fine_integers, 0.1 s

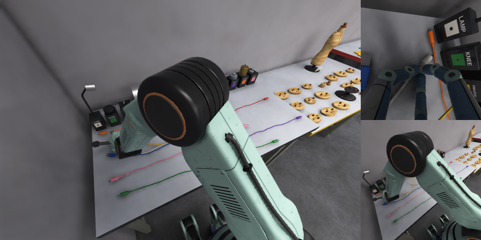R 529 333 21, 71 31 -63, 64 -67 39, 7, tips 0 -11 146, 10 6 147, -10 6 147. Base. Camera 53 181 593, 62 -24 -75, -36 -93 0
52926,33269,2080,24927,12604,13305,706,0,-1139,14641,1015,602,14680,-981,580,14678,0,0,0

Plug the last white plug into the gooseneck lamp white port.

53497,33524,2162,24639,12209,13879,701,0,-1136,14635,1020,617,14678,-990,582,14675,1,-2,-1
